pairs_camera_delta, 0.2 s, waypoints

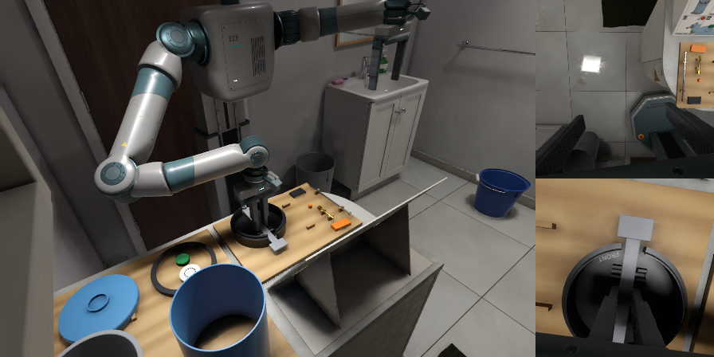R -24 144 902, 5 83 55, -84 34 -43, 20. L 380 -318 933, 5 83 56, -75 40 -53, 128. Base. Camera 655, -5 -83 -56

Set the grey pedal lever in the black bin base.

R: position x=+4 y=+1 z=+2 rotation rx=+0.3 ry=-0.3 rz=+0.0 grip=-20 | L: position x=+1 y=+0 z=+0 rotation rx=+0.0 ry=+0.0 rz=+0.1 | base forward=+0 left=+0 turn_left=+0.0
